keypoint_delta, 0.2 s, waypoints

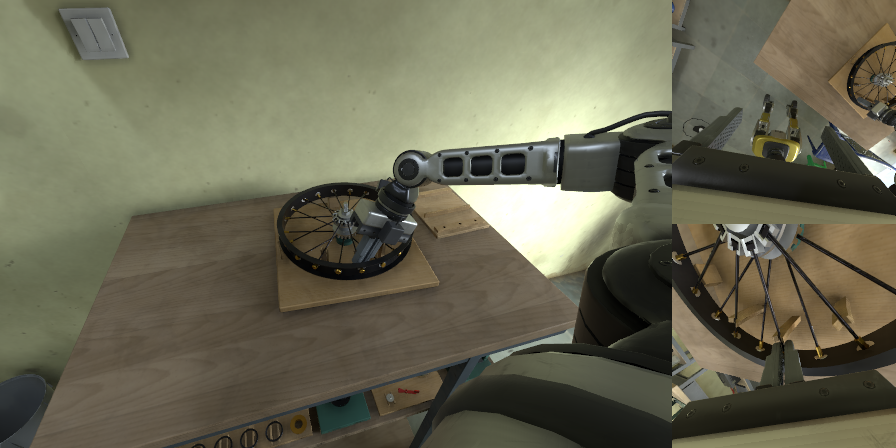R 49 429 415, -41 90 -15, 87 43 24, 4. L -265 -1 163, 0 100 0, 77 0 63, 110. Base. Head -39 39. Camera 509, 0 63 78, 100 0 0

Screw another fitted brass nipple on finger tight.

R518514505470475490458477488 L499500500 B500500500 E501500
